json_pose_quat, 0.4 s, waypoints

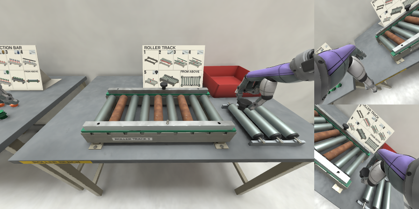R 478 -291 987, 0 0 -100, 99 17 0, 19, tips 14 23 124, 14 70 125, 6 45 63, -10 43 56. L 366 386 1031, 0 0 -100, -100 0 0, 96, tips 15 12 123, 21 -106 124, 4 -106 125, -13 -107 122. Base. Head 0 39. Camera 204 0 1196, 78 0 -63, 0 -100 0
{"right": {"position": [0.478, -0.291, 0.987], "rotation": [0.001, -0.646, -0.763, -0.001], "gripper": 0.019, "thumb": [0.014, 0.023, 0.124], "index": [0.014, 0.070, 0.125], "middle": [0.006, 0.045, 0.063], "ring": [-0.010, 0.043, 0.056]}, "left": {"position": [0.366, 0.386, 1.031], "rotation": [0.000, -0.707, 0.707, 0.000], "gripper": 0.096, "thumb": [0.015, 0.012, 0.123], "index": [0.021, -0.106, 0.124], "middle": [0.004, -0.106, 0.125], "ring": [-0.013, -0.107, 0.122]}, "base": [0.000, 0.000, 0.000], "head": [0.001, 0.678]}

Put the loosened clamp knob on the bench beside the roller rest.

{"right": {"position": [0.479, -0.315, 0.945], "rotation": [0.002, -0.663, -0.749, -0.001], "gripper": 0.004, "thumb": [0.018, 0.062, 0.108], "index": [0.022, 0.029, 0.106], "ring": [-0.010, 0.043, 0.057]}}
